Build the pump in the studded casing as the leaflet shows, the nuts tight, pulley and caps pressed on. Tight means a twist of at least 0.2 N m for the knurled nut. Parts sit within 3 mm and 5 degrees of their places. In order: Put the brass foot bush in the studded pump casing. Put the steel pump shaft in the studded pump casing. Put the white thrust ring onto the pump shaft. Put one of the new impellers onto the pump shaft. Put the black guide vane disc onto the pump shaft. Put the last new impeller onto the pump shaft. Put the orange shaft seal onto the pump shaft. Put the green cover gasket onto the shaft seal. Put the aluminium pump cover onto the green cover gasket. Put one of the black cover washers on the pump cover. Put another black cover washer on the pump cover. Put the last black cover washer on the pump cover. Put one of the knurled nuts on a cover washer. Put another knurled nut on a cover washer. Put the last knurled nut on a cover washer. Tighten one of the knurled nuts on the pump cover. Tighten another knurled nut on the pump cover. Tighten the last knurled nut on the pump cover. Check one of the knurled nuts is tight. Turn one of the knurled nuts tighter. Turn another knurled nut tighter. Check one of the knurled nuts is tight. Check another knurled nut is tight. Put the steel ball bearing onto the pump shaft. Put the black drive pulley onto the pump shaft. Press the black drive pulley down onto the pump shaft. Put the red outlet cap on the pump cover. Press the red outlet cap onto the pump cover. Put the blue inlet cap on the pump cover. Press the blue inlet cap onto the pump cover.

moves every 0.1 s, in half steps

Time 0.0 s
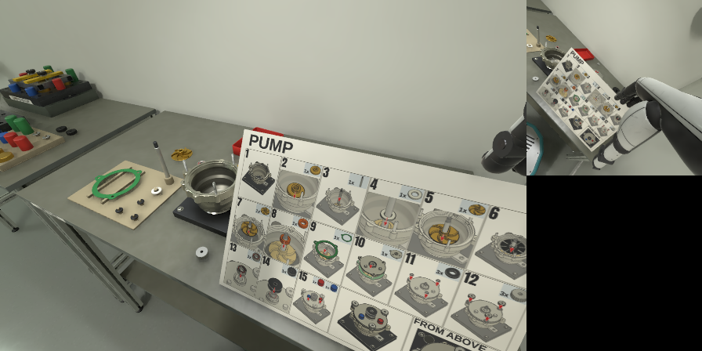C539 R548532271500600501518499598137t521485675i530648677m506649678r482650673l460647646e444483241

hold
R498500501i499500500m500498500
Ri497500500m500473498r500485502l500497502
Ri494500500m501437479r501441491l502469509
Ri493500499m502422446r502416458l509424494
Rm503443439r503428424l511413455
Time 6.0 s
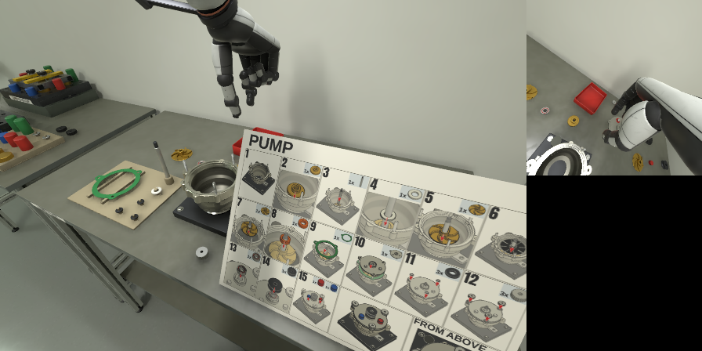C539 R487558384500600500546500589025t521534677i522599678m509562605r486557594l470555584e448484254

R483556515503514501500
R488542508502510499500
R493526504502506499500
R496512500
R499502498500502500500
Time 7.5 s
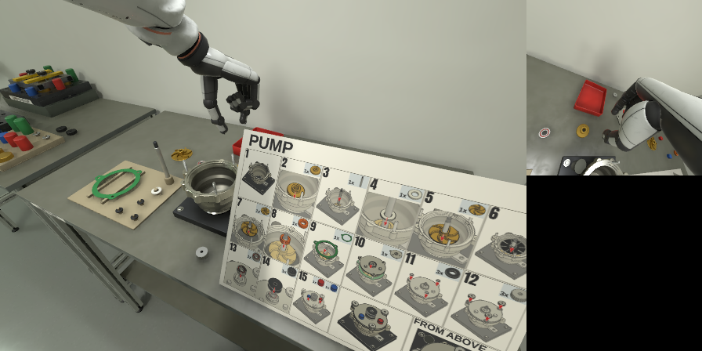C539 R478573393502600502574497567024t521535677i522599678m509562605r486557594l470555584e447486266

R483534515501528497500
R489536513501526497500t500501500
R491542509501526497500i500499500
R495546507501526497500
R496554506501526497500
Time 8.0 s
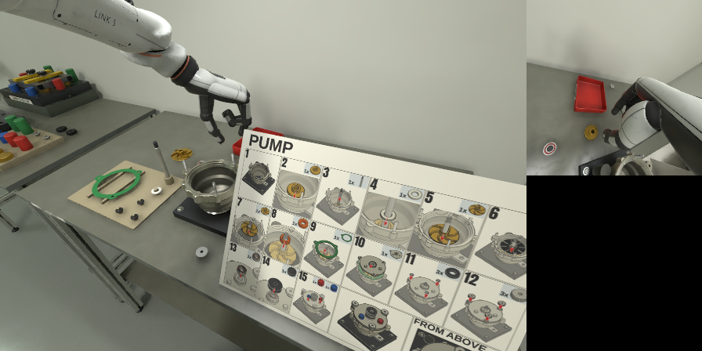C539 R475585397505600502589495545023t521536677i522598678m509562605r486557594l470555584e445491278

R497560504501524497500
R496566502501522497500i499498500
R496560502501518497500
R496546502501514497500
R498532501501508497500i500499500
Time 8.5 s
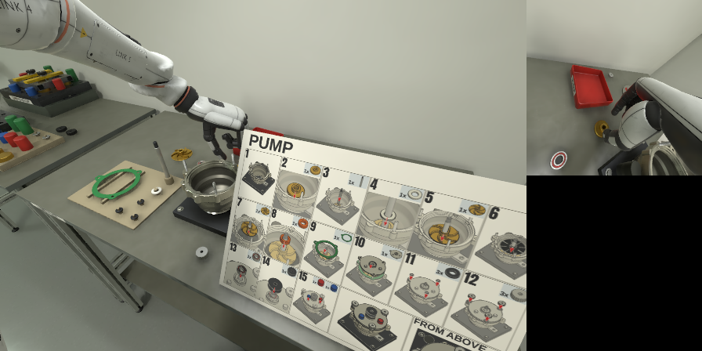C539 R474601399507600502596492527022t521536677i521597678m509562605r486557594l470555584e443497289

R499516498500504500500
hold
hold
hold
R502502499t500501500
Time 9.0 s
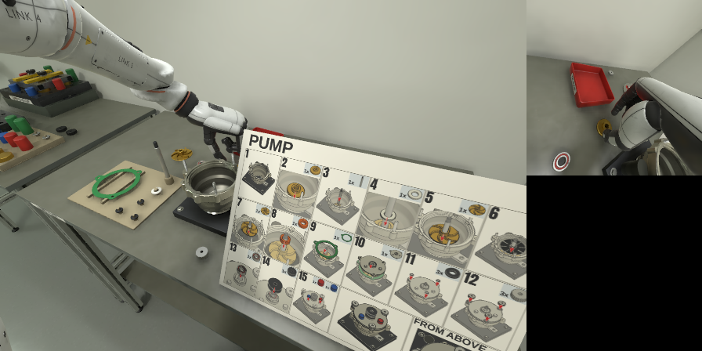C539 R474603399508600502596492525022t521536677i522597678m509562605r486557594l470555584e443498291

R502506499i500499500
R501510497t500505499i500495499m500500499r500500499l500500499
R501514497t500502500i500497500m500501500r499500500l500500501
R503516496t500504499i500495499m500500499r500500499l500500499
R504518498t501509498i501491498m500500496r500501497l500501497
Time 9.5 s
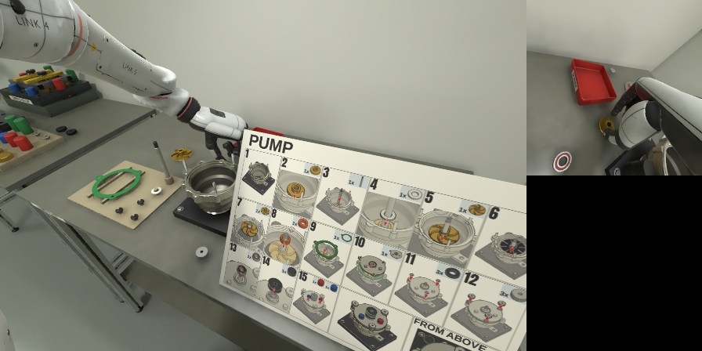C539 R474607398508600502596492525016t522540676i522593678m509562605r486557593l470556584e443499292

R504516498t500501500i500498500m500500501r500500501l501500500
R504514498t500505499i500495499m500500499r500500499l501500499
R503510496t499496501i499504501m500500503r500500502l501499502
R501506497r500500501l500500501
Rt499496501
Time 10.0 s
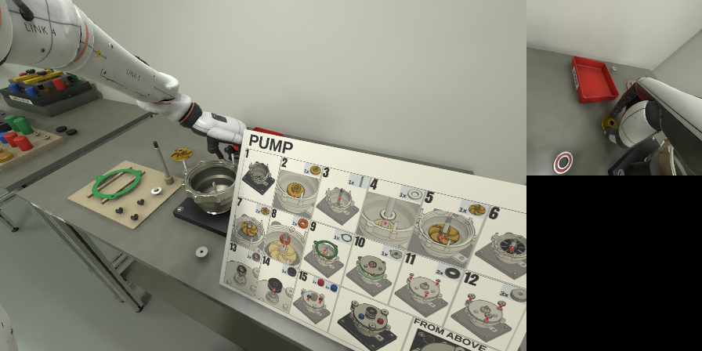C539 R474610399507600502596492525013t521543676i522592678m509562605r486557594l470555584e443500293

R501502497
Rt500496501
Rt500496502
Rt500495502
R501500497
R500498496
R499498494
R498498492
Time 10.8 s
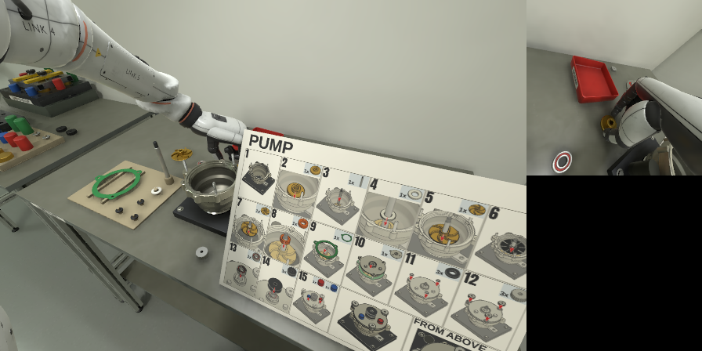C539 R474610398507600502596492525018t521538678i522592678m509562605r486557594l470556585e443500293

R500500496t500500499
R501500497t500502499
R502500499
hold
Rt500502499
Rt500503499
Rt500503500
hold
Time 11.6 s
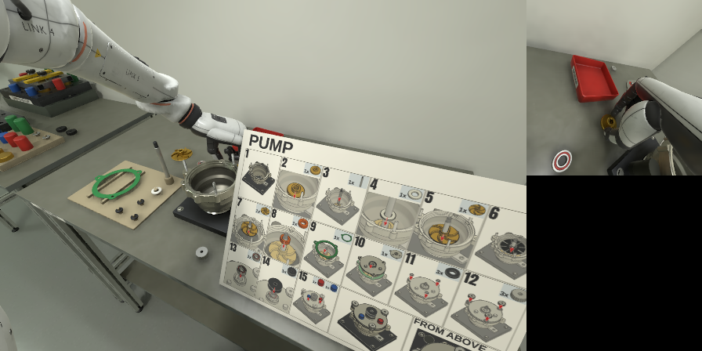C539 R474610398507600502596492525015t521541677i522592678m509562605r486557594l470556585e443499293

Ri500498500
Rt500505500i500496500
Rt500505500
Rt500505500i500496500
Rt500506500i500501500
Rt500507500
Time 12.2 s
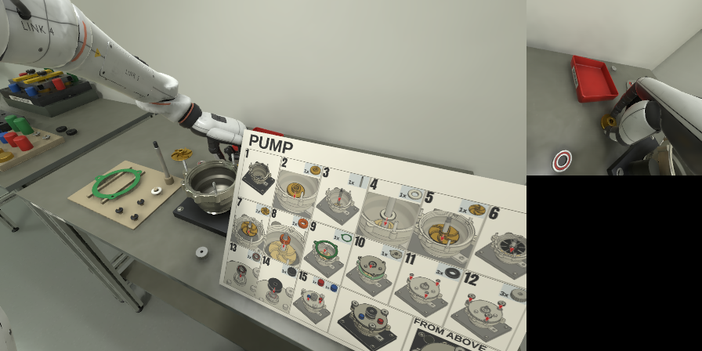C539 R474610398507600502596492525010t521545677i522590678m509562605r486557594l470556585e443499293

Rt500507499
Rt500508499
Rt500507499
R503500496t501505499i500495499
R503492496t501508497i501489497m500500496r500501496l500500497
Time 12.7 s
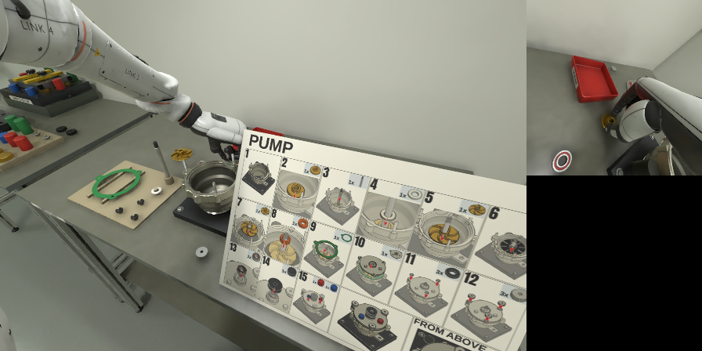C539 R474610398507600502596492525005t521551677i522592678m509562605r486557594l470556584e443499293

R501480497t502513495i502483495m500499495r500500496l501501496
R501460497i502485496r500500496
R501446497t500505498i500497499m500500495r500500496l501501496
R501430493t500502500i500501501m500500495r500500496
R500420487t499491503i499508503m499501506r500500505l500499505
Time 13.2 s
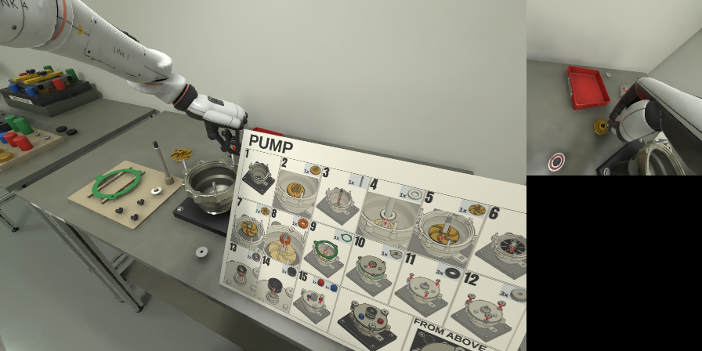C539 R474596397508600502596492526000t522560674i523580675m509561597r486557587l470557578e443496288

R498418483t499495503i499505503
R497424481t499497502i499502502l500499505
R497434477t500502501i500497501
R495446469500498500500t500504500i500495500
R493460456499492498500t500504500i500495500
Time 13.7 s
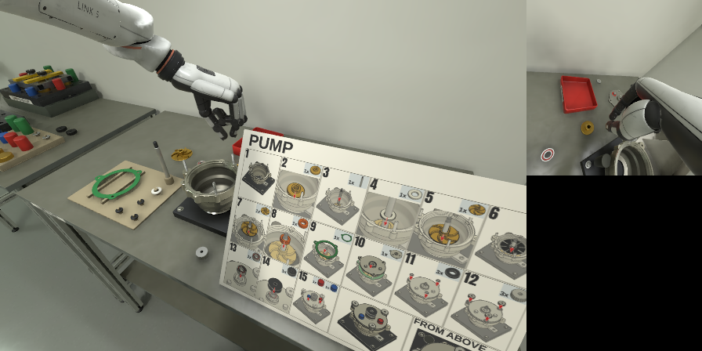C539 R473578390508600503596492527000t521557677i523581678m508562606r486557594l470555585e443490277

R490468445499488498500i501494500
R488474432498486501500i501495500
R488476423498486501500i501494500
R489480422500486500500t501506498i501493497m500500499r500500499l500500499
R490490424500486500500t501512496i502488495m501499495r500500496l501500496
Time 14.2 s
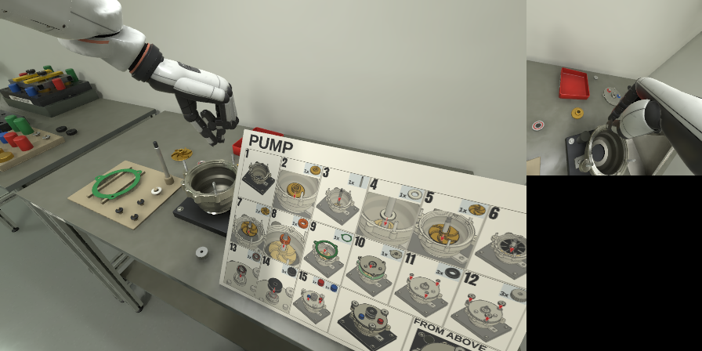C539 R470572372508600504591491540000t521559677i523576679m508562605r486557593l469555584e444484255

R491510426498492501500t501516495i502485494l501501496
R490530433t501516495i502484495m500500495r500500496l501501496
R494540458m500500495r500500496l501501496
R498542483i503484494r500500496
R501538497t502513496i503487495m500500496r500501496l501501497
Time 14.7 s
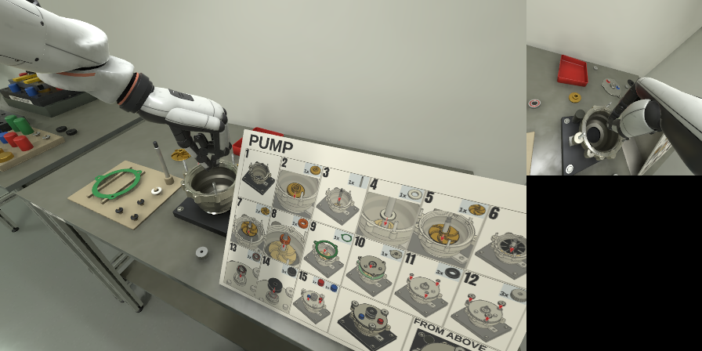C539 R468581360508600504590491542000t521560677i523575679m509561597r486557586l470557578e445483243

R500532500t501512496i502487495m500500496r500501496l500501497
R499518498t502514495i502486495m500500496r499501496l500501497
Rm500501496r499501497l500501497
Rm500501497r499501498l500501498
R502498499t502515495i503484494m500501497r500502498
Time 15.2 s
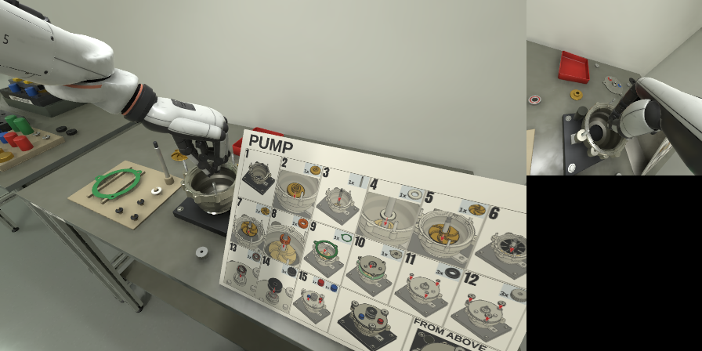C539 R468584360508600503590492542000t521561677i523576679m509563591r486559581l469559574e444483245

Rm500501498r500502498l500501499
hold
Rt501514495i502485495m500501499r499502499
hold
Rt501513495i502486495r500501500
Rt501511496i502488495m500500501
Ri502487495r500499501l501499501
Rt502515495i503484494
R500486500r500500499l501500500
R500470500m500500499l500501499
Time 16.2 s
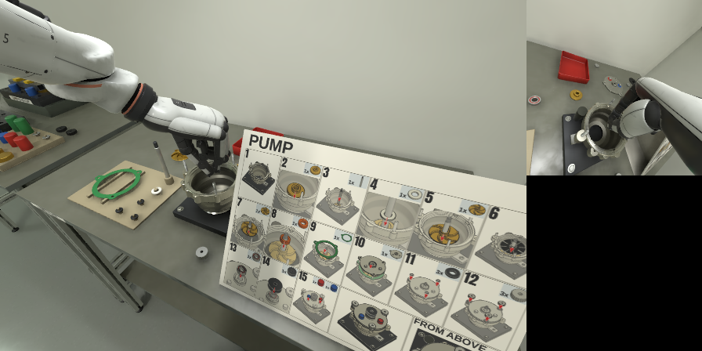C539 R468584360508600503591492542000t521560676i524576678m509564590r486560581l469559574e444483245

R502458504r500501498
R505452509
R507464528499500503500m500500499
R513488547498500505500
R518502570496500506500
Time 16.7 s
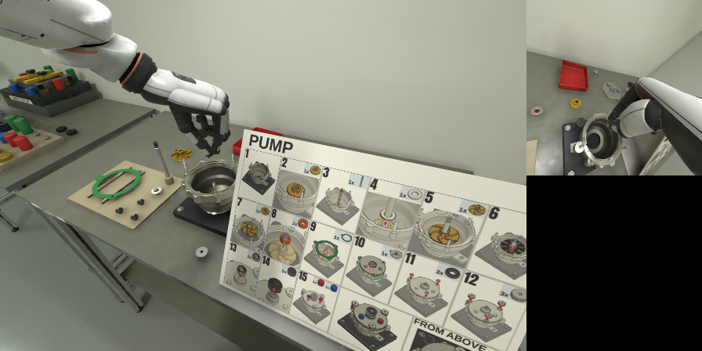C539 R469574366506600503591494542000t521560677i524576678m509564589r486561579l469560572e444483248

R519502585496500506500
R518504579498500505500t502512496i502487495m500499502r500500501l501499501
R515508564500500504500t501505498i501493498m500500503r500496504l500500504
R513512552t500494500i499504500m500496511r500495509l501497509
R509516545t500493500i499505500m500499509r500498508l501498506
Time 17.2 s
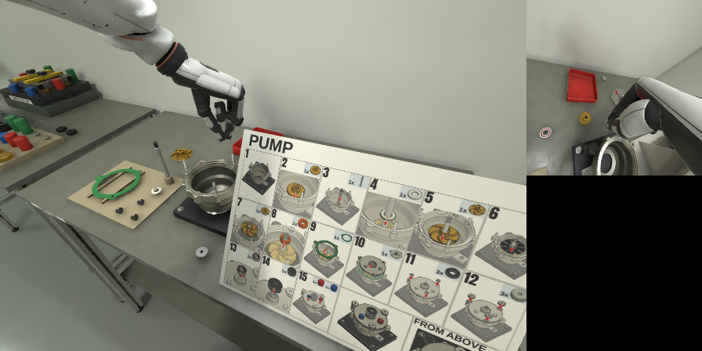C539 R473577386501600499591500542000t521559676i524576679m509563593r486557584l469559576e445487268

R508524541t500493500i499505500r500500506l500499504
R508530538t500497500i499503500m500500503r500500503l500500502
R508538534t500495500i499505500m500500503r500500503l500500502
R509542527t500498500i499503500m500500503r500500503l500500502
R509544518t500494500i499506500m500500503r500500503l500500502
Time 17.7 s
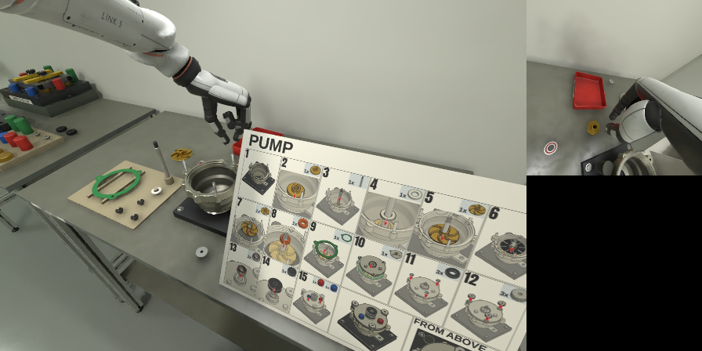C539 R475586396501600500591499542001t521550676i522583678m509562602r486557591l469557582e445492280

R507540510t501498500i500502500m500500503l501499502
R505532504t500494500i499506500l501499501
R503524501t500490500i499510500l501499501
R501514497t500485500i499515500
Rt500483500i499517500
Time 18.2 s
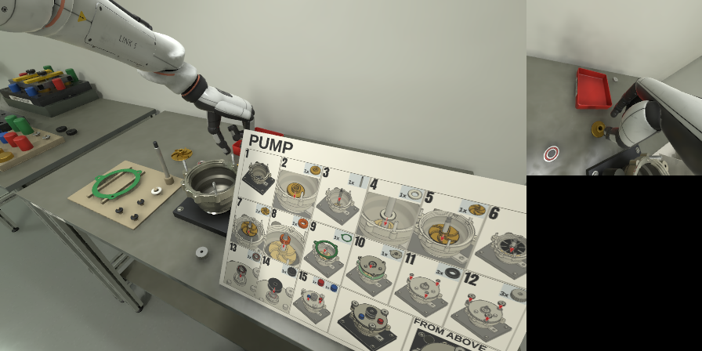C539 R476595398501600500591499542017t521539676i522594678m509562605r486557593l470556584e446494284

Rt500482500i500518500
Rt500486500i500514500
hold
hold
hold
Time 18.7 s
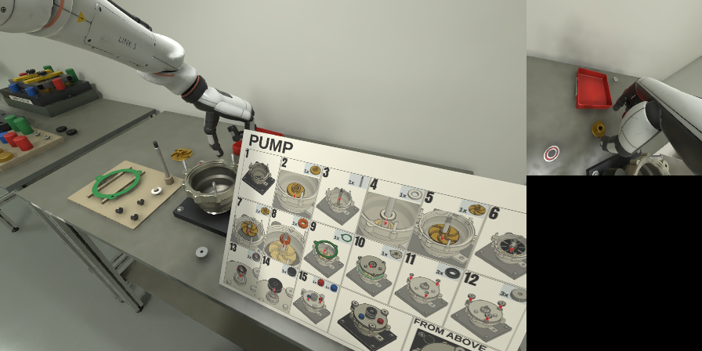C539 R476595398501600500591499542047t521520677i521613678m509562605r486557593l470556584e446494284

hold
Rt500498501i500503501
Rt500489502i500513502
Rt500477501i500520501
Rt501474500i500528498
Rt500476497i500522497
Ri500514497
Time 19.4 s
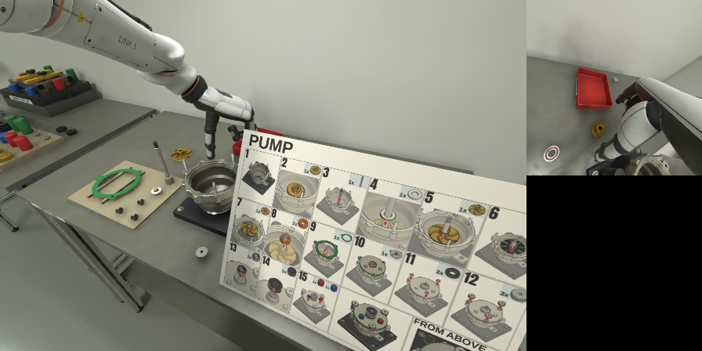C539 R476595398501600500591499542090t522491677i521644678m509562605r486557593l470556584e446494284

Rt500493498
hold
Rt500502501i500498501
R499500498
R499502498t500506501i500498500
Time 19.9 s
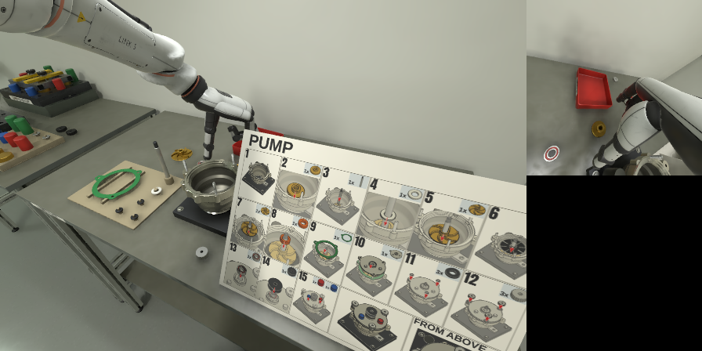C539 R476595398501600501591499542097t521486676i521646677m509562605r486557593l470556584e446494284

R501506497t500505501i500495501
R501508497t500507501i500493501
R502510499t500510501i500489501
R502510499t500509500i500493500
R501512497i500492500
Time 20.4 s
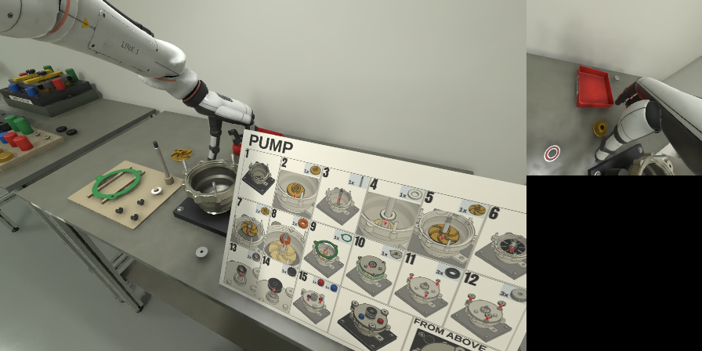C539 R476598398501600500591499542079t521498678i521634678m509562605r486557593l470556584e446494285

R500512496i500490500
R501510497t500502498i500488500
R501510497t500508500i500489500
R501512497t500511500i500489500
R501512497t500511500i500488494
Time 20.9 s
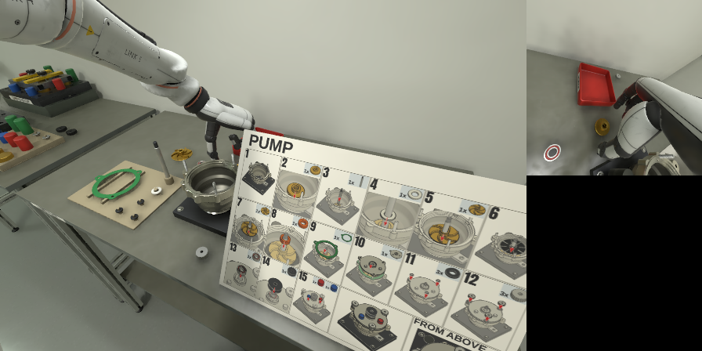C539 R476601398501600500591499542062t522507677i521618678m509562605r486557593l470556584e446495286

R501512497t500510500i500488488
R501510497t500509499i502488480
R501508497t500509495i502490484
R501504497t500510488i502491491
R501502497t501510483i501497498
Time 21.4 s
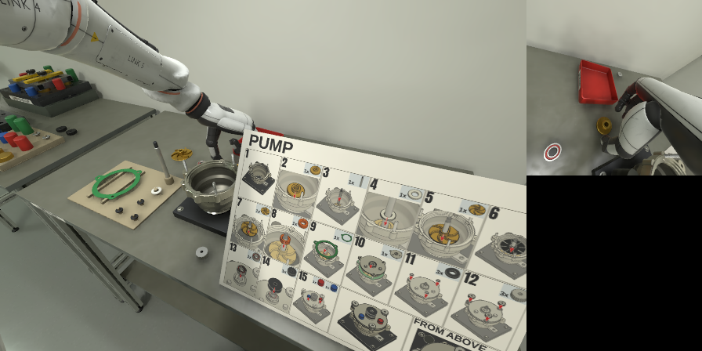C539 R476604398501600500591499542036t522523672i524598657m509562605r486557593l470556584e446495287

Ri500497499
Rt501508489i500499500
Rt499502500i500498500
Rt499502502i500496499m500500498r500501498l500500499
Rt500500498i500499500m499500500r500501500l500500501
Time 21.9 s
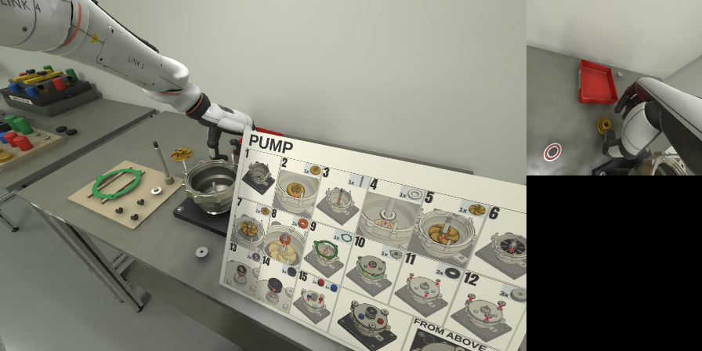C539 R476605398501600500591499542025t522532660i524594656m509562604r486557593l470556584e446495287

Rt502503495m500500501r500500501
hold
Rt501503499i500502500
R500496500t500501500i500503500
R500494500t500501500i500502500
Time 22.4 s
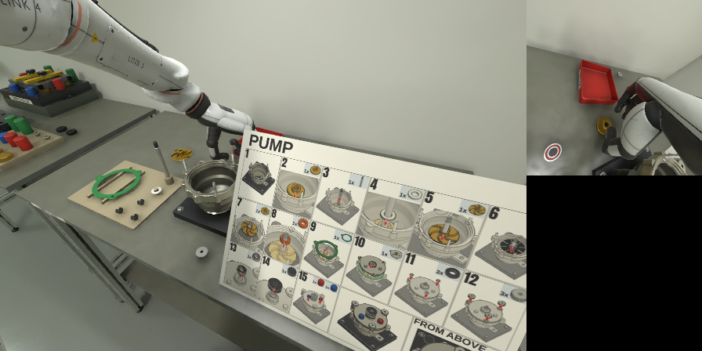C539 R476604398501600501591499542022t524536655i524596656m509562606r486557594l470556585e446495287

R501490497t499495502i499506502
R501486497t500498501i499500500
R500484500t499495503i499505503
R500484500t498494509i498505508
R499486498t496495506i498506507
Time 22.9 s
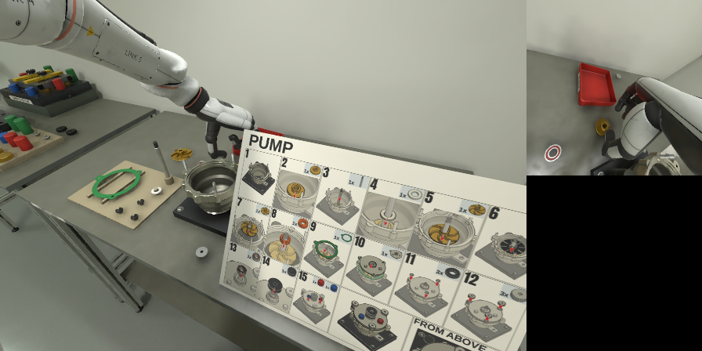C539 R476601398501600501591499542033t522529662i522604663m509562606r486557594l470556585e446495286

R501490497t496494511i500503509
R501494497t498496507i500504507
R501496497t501496506
Rt500500501
Rt502500500
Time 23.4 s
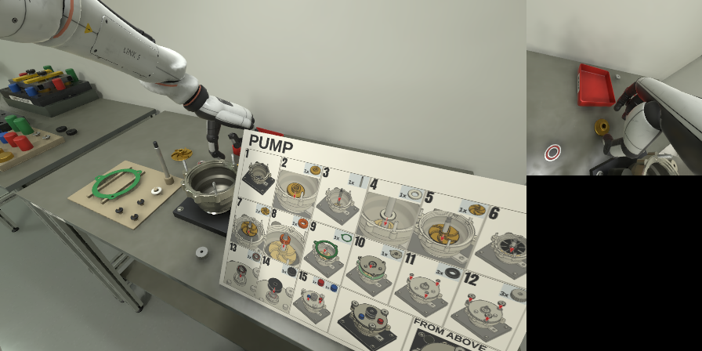C539 R476600398501600500591499542040t520524670i522609671m509562606r486557594l470556585e446495285

Rt501502499
Rt501498501i499503502
Rt501489505i499512505
Rt501477508i500523507
Rt501469505i501531503
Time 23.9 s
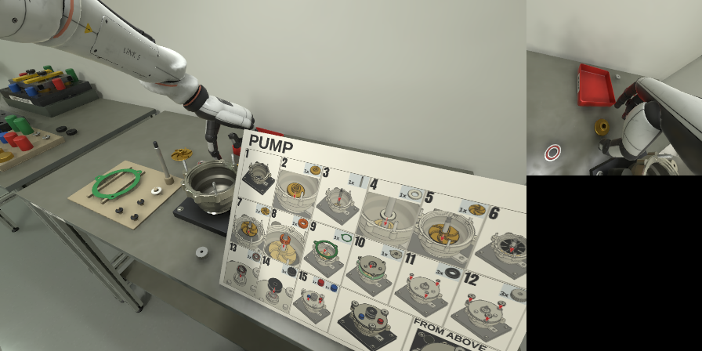C539 R476600398501600500591499542066t522508677i521628678m509562606r486557594l470556585e446495285

Rt496473501i501526500
Rt501482498
Rt500491498
hold
hold
hold
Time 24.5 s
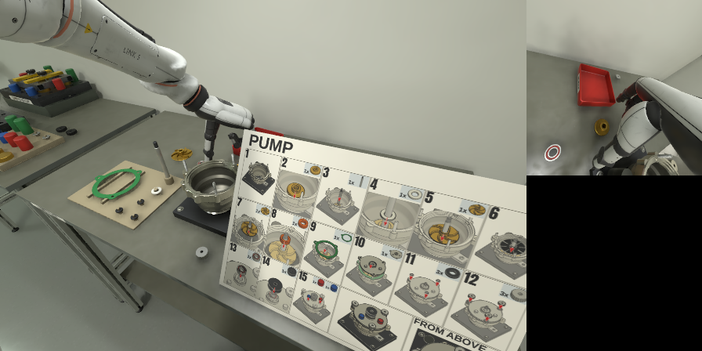C539 R476600398501600500591499542099t522484675i521646677m509562606r486557594l470556585e446495285

hold
hold
Rt500503501i500499500
Ri500499500
Ri500501500
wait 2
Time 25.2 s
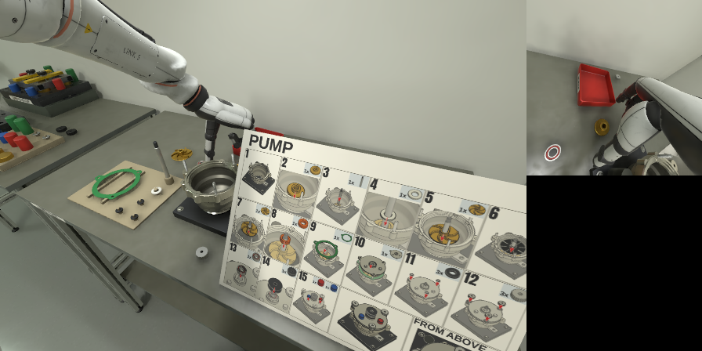C539 R476600398501600500591499542096t522487676i521645677m509562606r486557594l470556585e446495285

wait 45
R499498498t500504501i500495501
Rt500509502i500490502m500500498r500500498l500500498
Rt500504501i500496501m500500499r499500500l500500499
Rt500508502i500493502m500500498r500501498l501500498
Rt500499499i500500499m500500501r500500501l501500501
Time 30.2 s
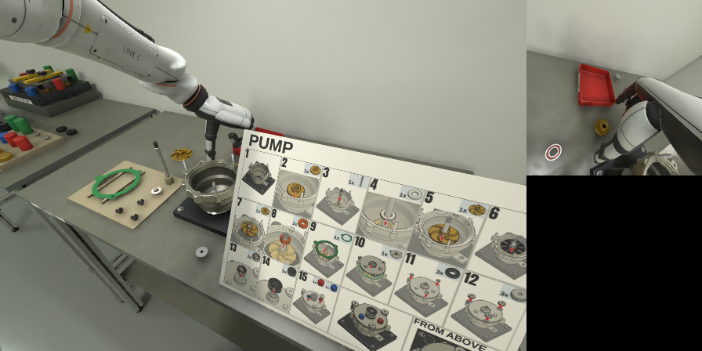C539 R476600398501600500591499542086t522493677i521639679m509562605r486557593l470556584e446495285

Rt500505499i500498499
Rt500505499
Rt500503499i500497499
Ri500498500
Rt500506501i500491501m500500498r500501498l500500498
Rt500503500i500496500m499500500r499500500l500499500
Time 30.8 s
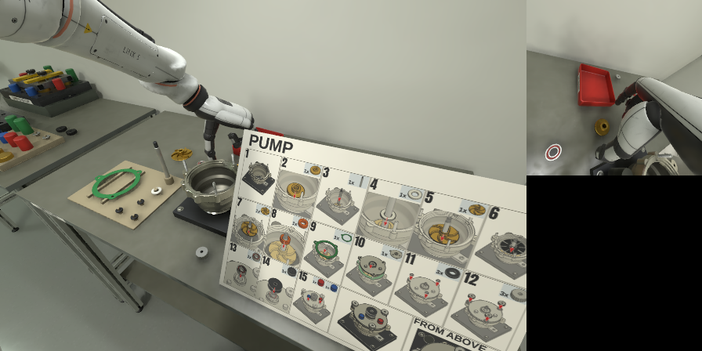C539 R476600398501600500591499542077t522499677i522633678m509562605r486557594l470556584e446495285

R500496500t500505500i500495500
Ri499497500m500500501r500500501l500500501
Rt499504500i499495500
Rt499501500i500499500
Rt500507500i501494500m500500498r500500498l501500498
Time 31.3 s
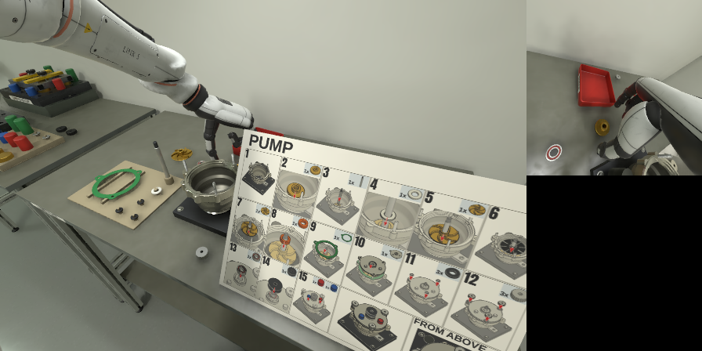C539 R476600399501600500591499542067t521506677i521625678m509562605r486557594l470556585e446495285

Rt500502500i500499500m500500501r499500500l501500500
Rt500503500i500496500m499500500r500500499
Rt500508500i500492500m500500497r500501497l500501498
Rt500504500i500496500m500500501r500500501l500500501
Rt500504500i500496500m500500501l500500501
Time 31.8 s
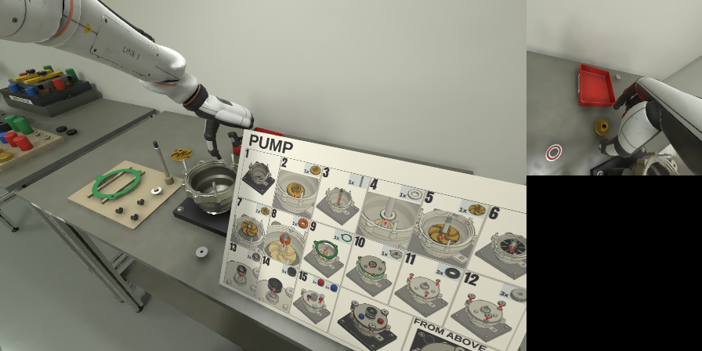C539 R476600399501600500591499542055t522514677i521618678m509562604r486557593l470556584e446495285

Rt500501500i500498500m500500502r500500502
Rt500507500i500492500m500500498r500500498l501500498
Rt500499500i500499500m501500500r500501500l501500500
Rt500505500i500495500m500500499r500500499l500500499
Rt500501500m500500501r500500501l500500501
Rt500504500i500495500
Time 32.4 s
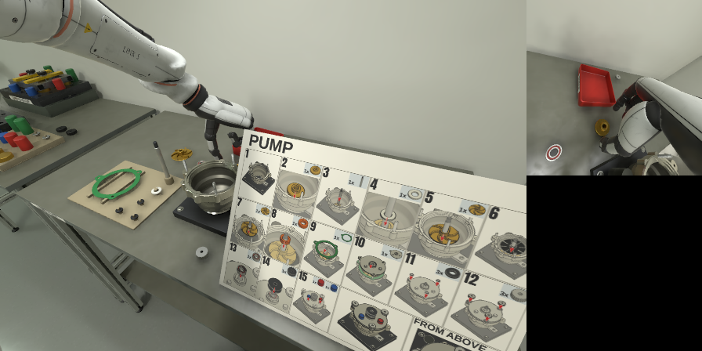C539 R476600399501600500591499542047t522518677i521611678m509562604r486557593l470556584e446495285

Rt500504500m500500501r500500501
Rt500505500
hold
Rt500505499i500494499m500500499r500500499l501500499
Rt500501500i500499500m500500501r500500501l501500500
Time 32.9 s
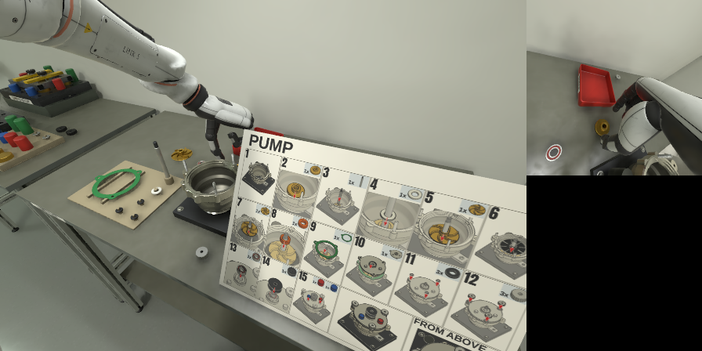C539 R476600399501600500591499542040t522524677i521608678m509562605r486557594l470556584e446495285

R501502497t500504500i500495500r500500501
R501506497t500504500i500496500m500500501r500500501
R501514497t500510500i500490500
R502524499t500512500i500489500
R502528499t500506500i500499500
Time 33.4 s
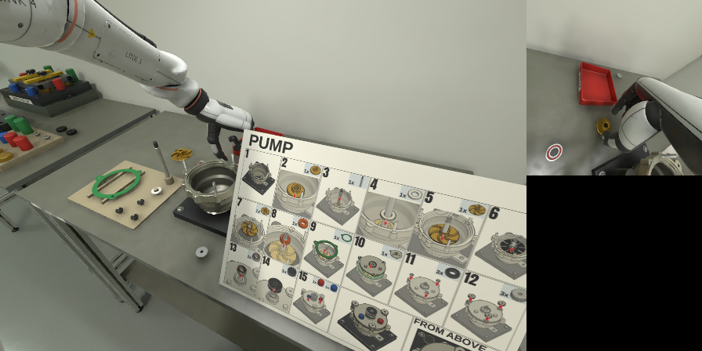C539 R476603399501600500591499542025t522534677i522598678m509562606r486557594l470556585e446495287

R502526499t500503499i500496499m500500499r500500499l500500499
R501518497t499500500i500497500m500501500l500499500
R501512497t499503500m499500500l500500501
R499506498m500500501l500500501
Rt500501500
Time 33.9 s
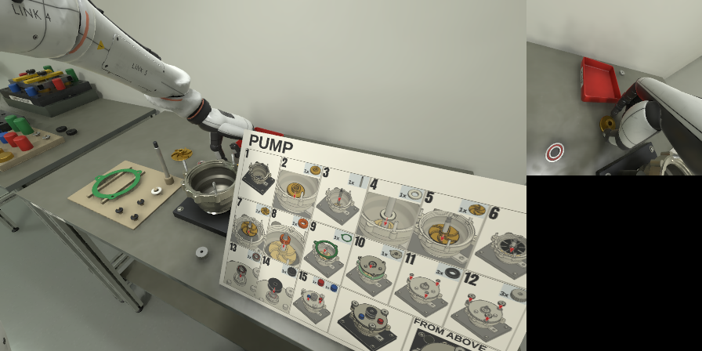C539 R476608399501600500591499542018t521538676i522594678m508562606r486557593l470555585e446497289

Rt501506499i500492498m500500498r500500498l500500498
R501498497t500501500i499499500m500500499r500500501l501500500
Rt501503499i500497499r499500500l501500499
R503500496t500499501i499502501m500500501r500500501l500500501
R502504495t500501500i500498500
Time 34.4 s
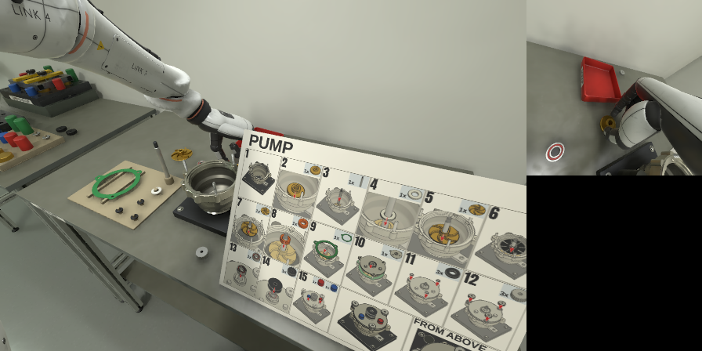C539 R476609398501600500591499542013t522542676i522590678m509562605r486557593l470555584e446497289

R502506495t501506499i501493498m500500497r500501497l500501498
R501506497t500501500i500498500m500500501r500500501l501500500
R501506497i499502501r500500501
R501508497t499497501i499505501
R501506497i499503500
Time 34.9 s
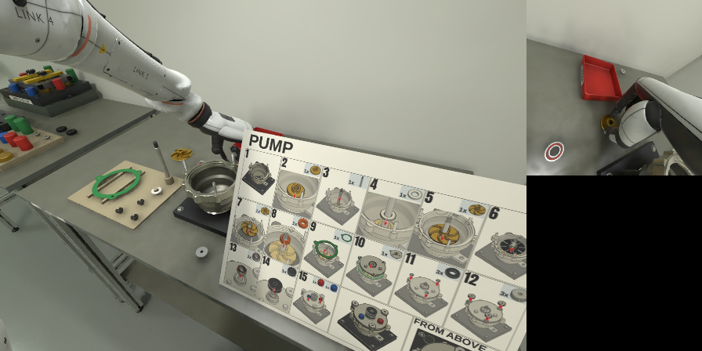C539 R476610398501600501591499542011t522543676i522589678m509561606r486557594l470555585e446497289

R501506497
Ri499503501
hold
Ri499504501
Rt500504501i500498501
Rt500504500i500497500
Rt500505500i500496500
Rt500506500i501494500
Rt500505499i500496499m500500499
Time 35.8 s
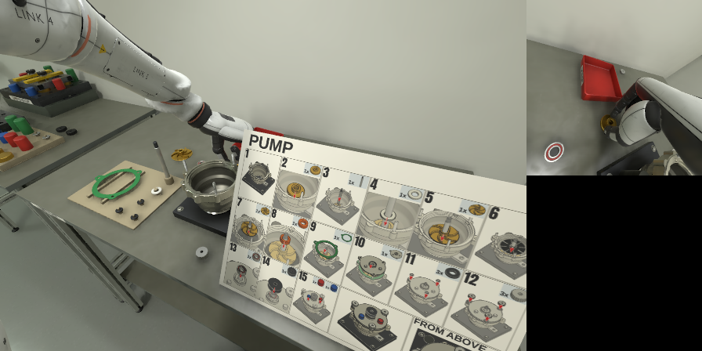C539 R476610398501600501591498542009t521545678i522588679m509561606r486557594l470555585e446497289

Rt501511497i502490497m500500496r500501497l500501497
Rt502517494i503484494m500499495r500500496l501500496
R501504497t502518494i503482494m500500495r500500496l501501496
R501500497m500500495r500500496l501501496
R499494498m500500495r500500496l501501496
